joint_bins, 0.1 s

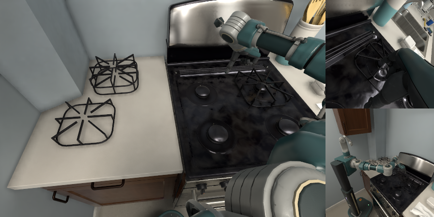R joints 103 86 -107 93 52 -96 104, 427 -603 136, -1 -5 -100, -13 -99 5, 68, tips 15 -10 124, 15 103 125, 6 43 74, -10 40 66, -22 39 59. Torso joints 759. Base. Head -31 52. Camera 117 -45 559, 53 -31 -79, -51 -86 0

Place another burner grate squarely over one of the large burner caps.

126 123 130 134 128 130 127 181 128 128 128 128 128 128 128 128 128 128 128 128 128 128 128 128 128 128 128 128 128
